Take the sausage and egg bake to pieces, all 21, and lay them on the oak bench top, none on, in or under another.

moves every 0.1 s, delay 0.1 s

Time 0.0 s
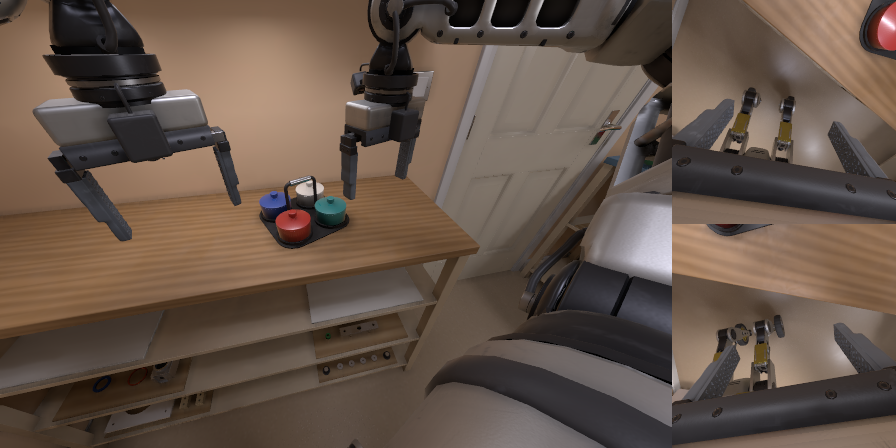C538 R518546336500600500580500559110e586495313 L454541306500600500580500559110e411507252 E464538

hold
B505500505
B518500517
B534501533
B546502544
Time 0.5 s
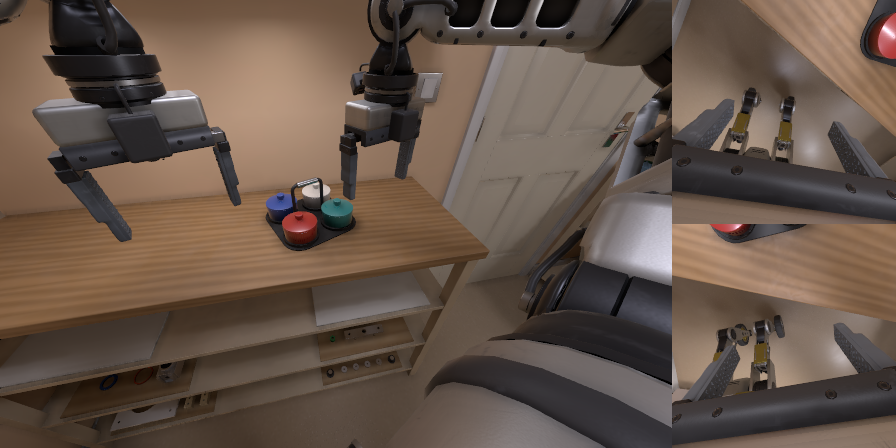C537 R517546336500600500580500559110e587495311 L454541306500600500580500559110e412507252 E464538

R497501502 L497501501 B550502548
B545502544
B534501533
B518500517
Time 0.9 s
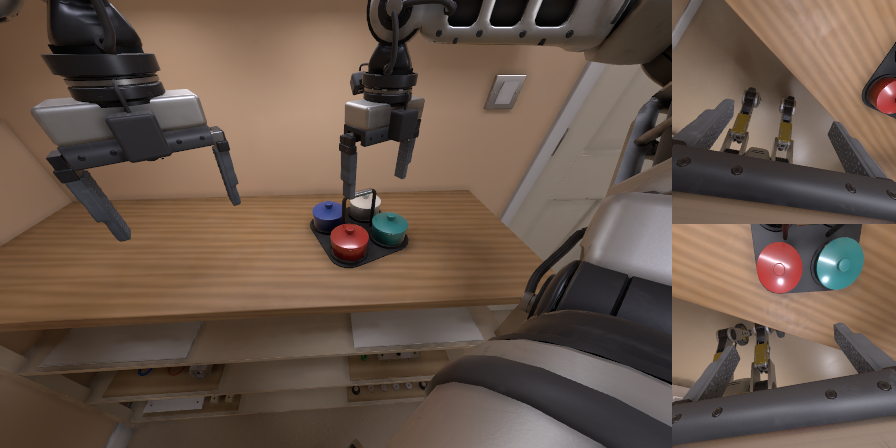C538 R518546336500600500581500559110e588495310 L454541306500600500580500559110e413507251 E464538

R503499498 L502499499 B505500501
L503499499 B500500486
B502500472
B506500460
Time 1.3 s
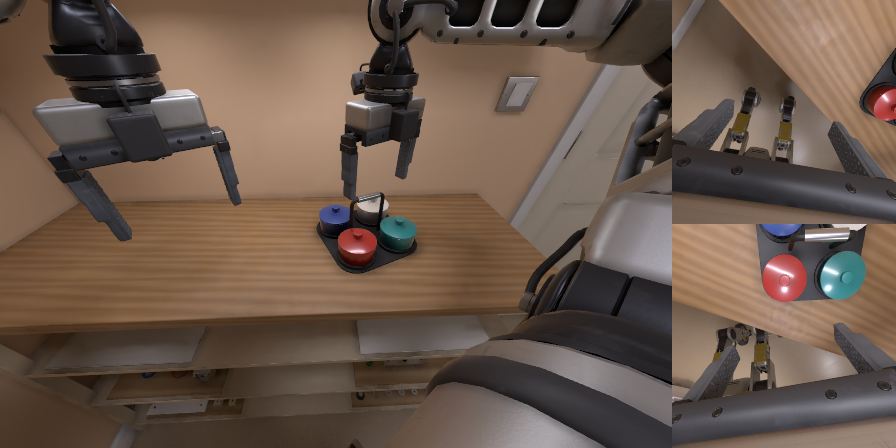C538 R518546336500600500580500559110e585495314 L454541306500600500580500559110e411507251 E464538

R500501501 B509500450
R501500500 L501500500 B511500441
B512499433
L501500501 B512499428
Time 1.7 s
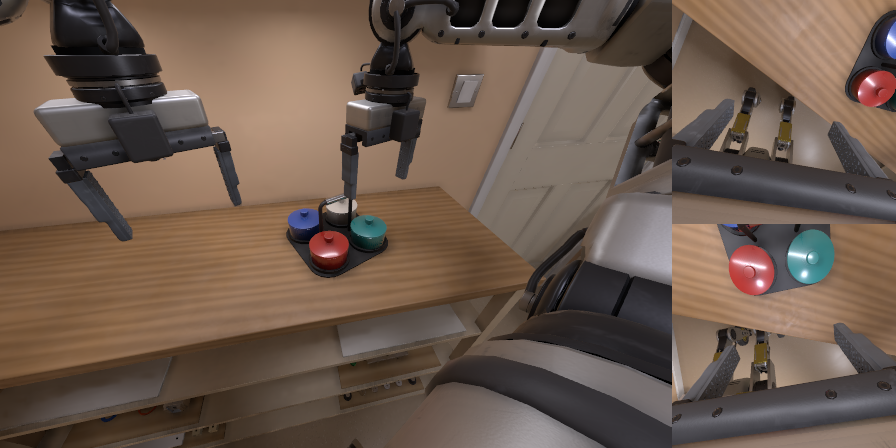C538 R518546336500600500581500559110e586496313 L454541306500600500580500559110e411507252 E464538

B512499426
R501500500 B512499427
B511499430
R500500500 B510500435
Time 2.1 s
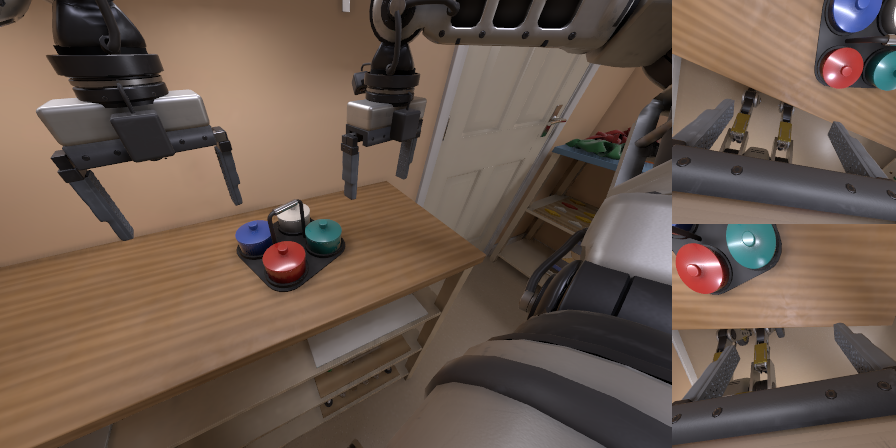C538 R518546336500600500580500559110e586496312 L454541306500600500580500559110e411507252 E464538

B509500443
B508500452
R499500500 B506500463
B504500476
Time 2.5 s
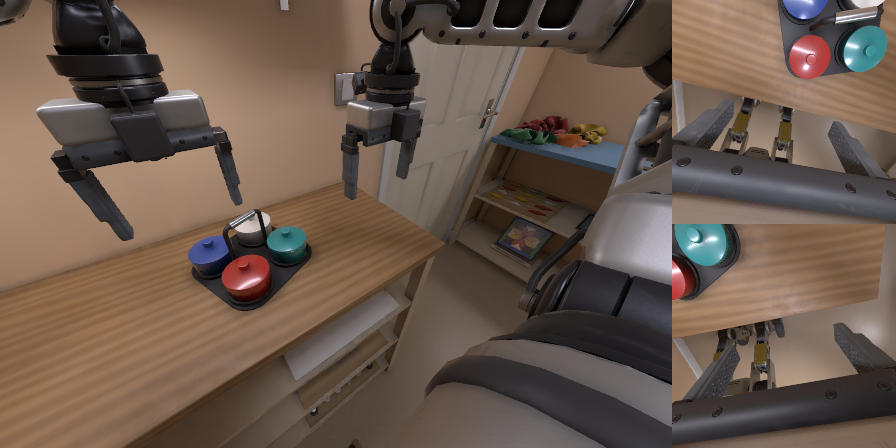C538 R518546336500600500580500559110e585496313 L454541306500600500580500559110e411507250 E464538

L499500499 B502500490
R499500500
L499500499
hold
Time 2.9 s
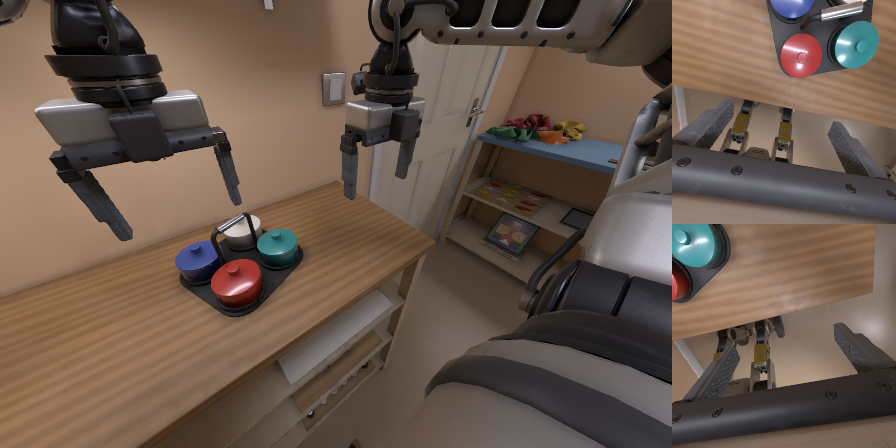C538 R518546336500600500580500559110e586495312 L454541306500600500580500559110e411507252 E464538

R500500500
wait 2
E505502
E526507
E558516
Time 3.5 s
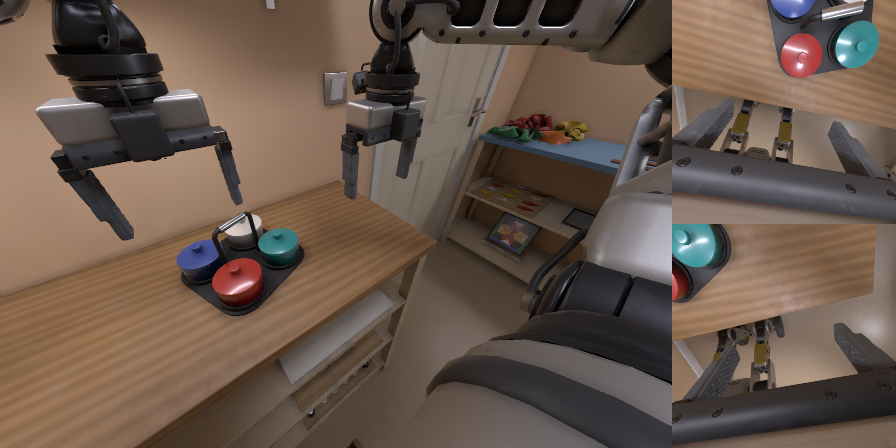C538 R518546336500600500581500559110e586495312 L454541306500600500581500559110e411507252 E464538

E589525
E607530
E606529
E586524
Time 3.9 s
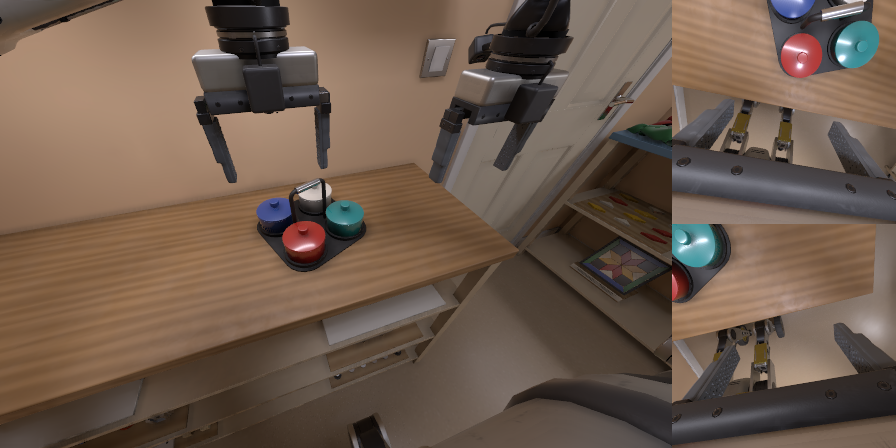C544 R557544323500600500597500525110e611493276 L487539319500600500597500525110e427505285 E486544

E552515
hold
hold
hold
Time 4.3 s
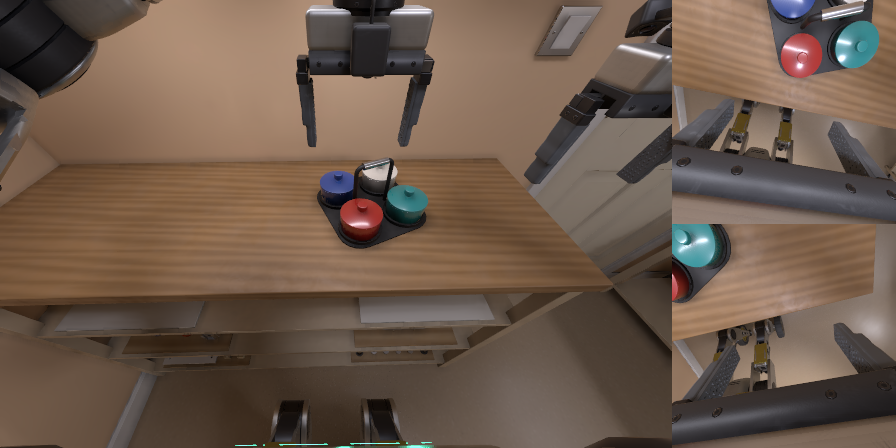C548 R578543308500600500600500501110e619492249 L508537321500600500600500501110e442503302 E500548

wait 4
R501500500500501500500
R504500500501502500500
R508500500502504501500
R511501499503507502500e506506489
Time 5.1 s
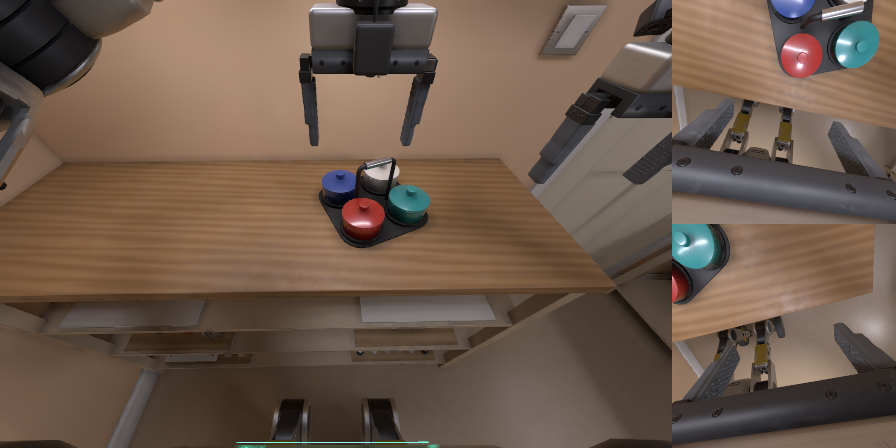C548 R578542308500600500600500500110e620492248 L509537321500600500600500501110e442503302 E500548

R513502499504509502500e507508486
R514502499504510502500e508512486
R515504499504512503500e509515485
R516506500505513505500e510519484
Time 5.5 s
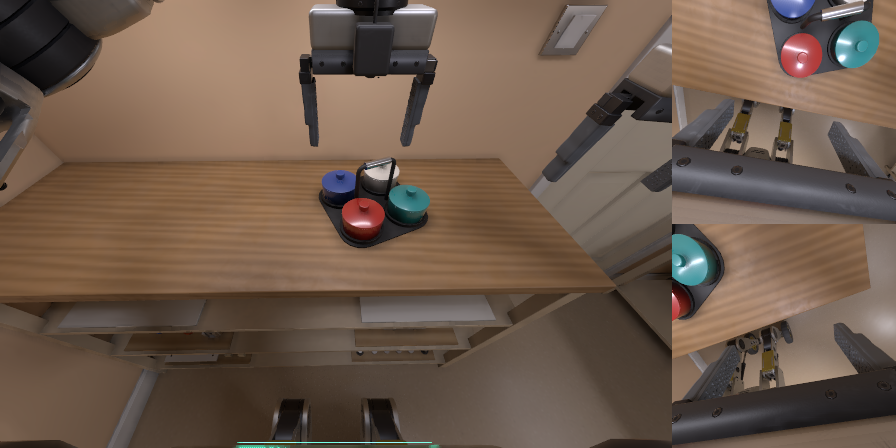C548 R584543307497600506599504487110e623496243 L508537321500600500600500501110e442503302 E500548

R514508500505513506500e511523485
R511510501505513506500e510526488
R507511503505513507500e509528490
R502512505505512508500e508531494
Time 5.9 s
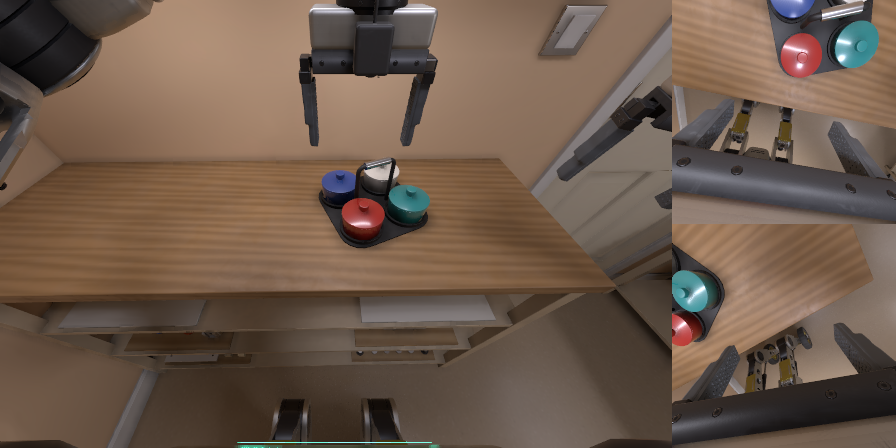C548 R590547308490598515594514468110e628507236 L509537321500600500600500501110e442503302 E500548

R497513507504510508500e507532499
R492513509504508508500
R486512512504507508500e503532509
R480510514504505508500e502531513
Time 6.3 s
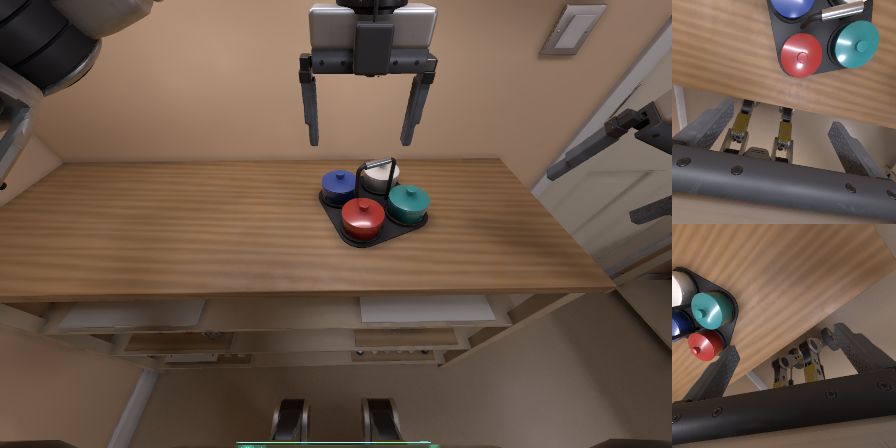C548 R589552311481595524585528455110e631521236 L508537321500600500600500501110e442503302 E500548

R476509515504504508500e499533520
R472505516504502507500e498524521
R470501515504501505500e497516522
R469499514504500504500e495512524
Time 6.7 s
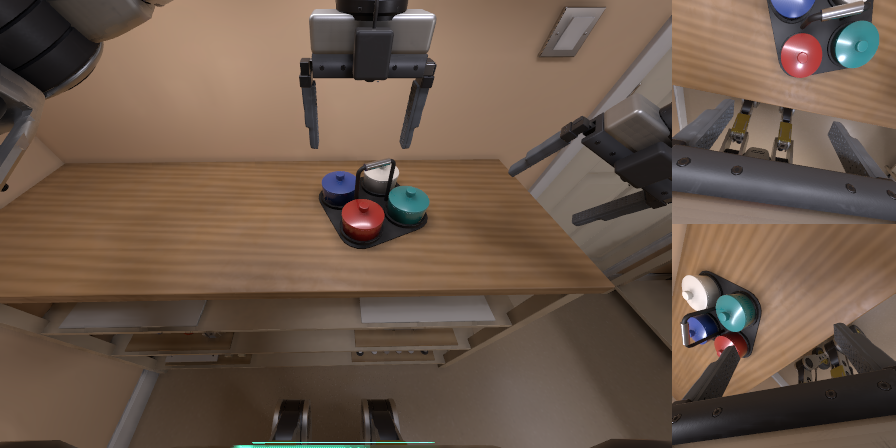C548 R579557317471591531578541452110e630534244 L508538321500600500600500501110e442504302 E500548

R468498513504499504500e494511524
R470496512504498503500e494507522
R472495509504498502500e492504523
R475494507504498501500e493503520
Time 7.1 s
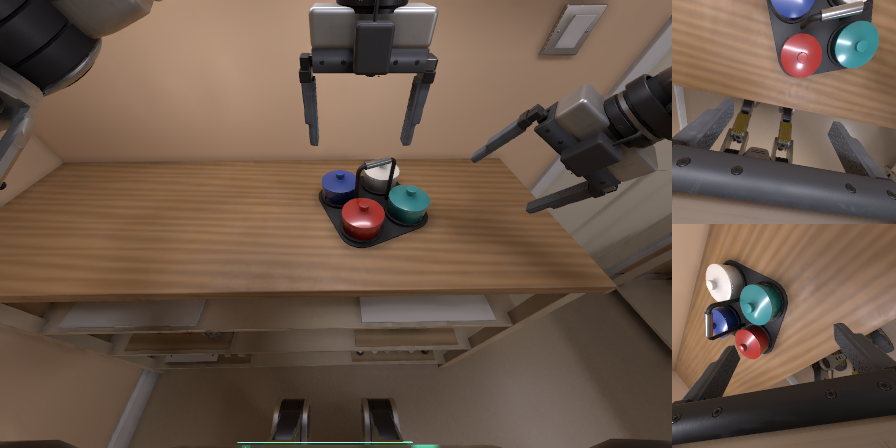C548 R565555323466587536576548456110e627538255 L509537321500600500600500501110e442503302 E500548

R479495506503498501500e494500516
R483496504503499500500e494497514
R487497503502499500500e496498510
R492498502e498500506
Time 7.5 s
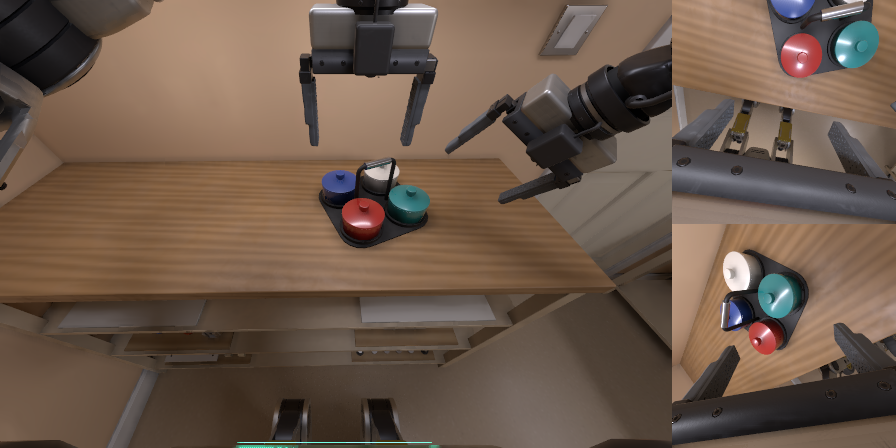C548 R555553325465585539577550460110e624538263 L509537321500600500600500501110e442503302 E500548

R497499501e499499502
R499499500
hold
hold
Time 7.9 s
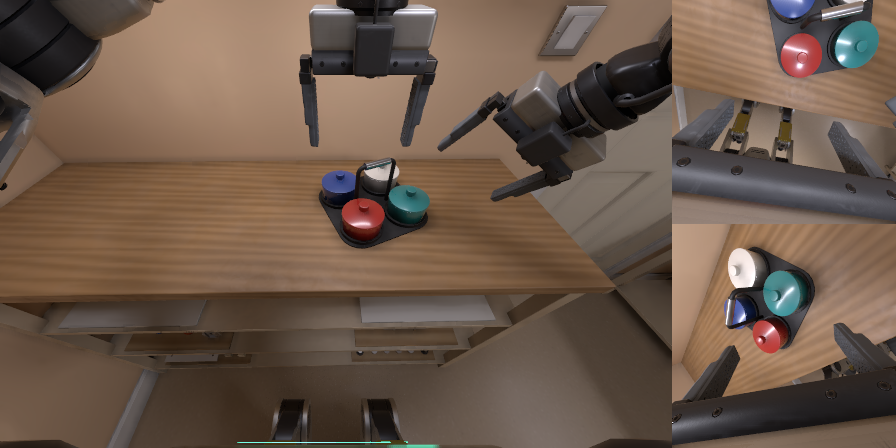C548 R553553326464585539577551460110e624539265 L509538321500600500600500501110e442504302 E500548

hold
R496502503502502502460 L490505506500500500496e490498498
R491503507503504504460 L478512513e478493495
R487504510504506506460 L468516518e471495494
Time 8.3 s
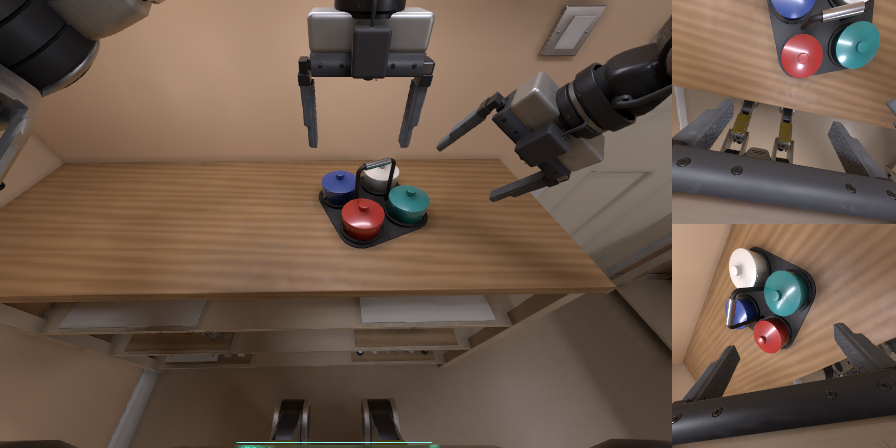C548 R552553326464584541576552460099e623539265 L507539322500600500600500501106e440503302 E500548

R485505512505508507485 L463518521e469504496
R483507514506510508500 L460520521
R480508516507511510500 L459522522
R479508516507511511500 L458523522
